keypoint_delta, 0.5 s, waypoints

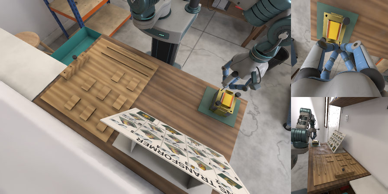R 350 487 293, 1 100 0, -51 1 86, 15, tips 0 -17 157, 16 0 157, 0 17 157, -18 0 157. Base. Camera 617, 1 91 42, 100 -1 0

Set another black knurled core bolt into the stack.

R501503500491501514505500489t502516491i482501491m507474484r520501490 B500500500
